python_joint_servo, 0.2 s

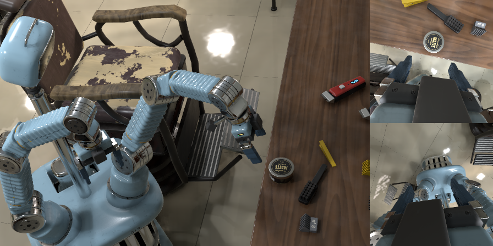R joints -74 26 -25 56 -2 115 49, 307 60 173, 0 0 -100, 0 -100 0, 94. L joints 26 9 23 58 -37 94 33, 470 477 130, 22 26 -94, 74 -67 -1, 94. Torso joints 255. Camera 1297 -57 1283, -65 26 -72, 50 85 -15
right.servo_j([-1.287, 0.458, -0.439, 0.975, -0.040, 2.015, 0.851])
right.gripper.move(0.094)
left.servo_j([0.453, 0.154, 0.404, 1.019, -0.643, 1.639, 0.568])
left.gripper.move(0.094)
torso.move(0.255)

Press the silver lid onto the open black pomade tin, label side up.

left.servo_j([0.453, 0.148, 0.404, 1.023, -0.641, 1.642, 0.568])
